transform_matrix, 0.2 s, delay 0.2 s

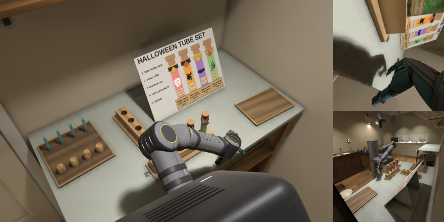R 309 -422 18, -26 -60 -76, 92 -40 0, 50, tips 12 -7 104, 13 76 106, 5 37 62. Base. Camera -71 211 960, 55 -39 -74, -57 -82 0
matrix: 0.306 0.915 -0.262 0.309 0.694 -0.403 -0.597 -0.422 -0.652 0.001 -0.759 0.018; gripper: 0.050; thumb: 0.012 -0.007 0.104; index: 0.013 0.076 0.106; middle: 0.005 0.037 0.062
base: 0.000 0.000 0.000

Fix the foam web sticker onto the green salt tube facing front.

matrix: 0.317 0.915 -0.251 0.312 0.714 -0.404 -0.572 -0.418 -0.625 0.002 -0.781 0.011; gripper: 0.051; index: 0.013 0.075 0.107
